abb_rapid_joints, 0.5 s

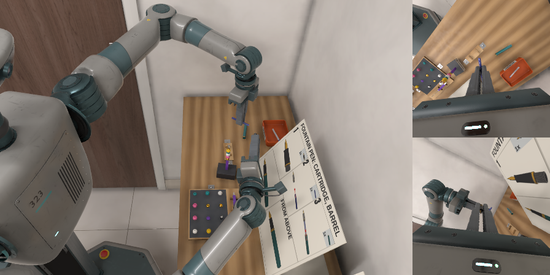R joints 41 -11 -51 78 91 -40 -164, 542 390 226, -3 100 0, 28 1 -96, 9. L joints 102 82 -105 110 -90 86 6, 480 533 168, 0 0 -100, 38 93 0, 6. Torso joints 728. Base. Camera 513 -307 978, -13 66 -74, 98 20 1
T_ROB_R: MoveAbsJ [40.6,-10.5,-51.1,77.7,90.5,-39.5,-163.8], vmax, fine, tool0;
T_ROB_R: g_MoveTo 9.3;
T_ROB_L: MoveAbsJ [101.8,81.6,-105.4,110.0,-90.1,85.7,6.2], vmax, fine, tool0;
T_ROB_L: g_MoveTo 5.6;
Set_torso [727.7];
Set_base [0.0,0.0,0.0];

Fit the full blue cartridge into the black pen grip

T_ROB_R: MoveAbsJ [40.7,-10.6,-51.1,77.7,90.6,-39.5,-163.8], vmax, fine, tool0;
T_ROB_R: g_MoveTo 0.0;
T_ROB_L: MoveAbsJ [106.9,76.3,-105.6,103.4,-86.5,90.0,-42.1], vmax, fine, tool0;
T_ROB_L: g_MoveTo 0.0;
Set_torso [726.6];
Set_base [-0.1,0.0,0.0];
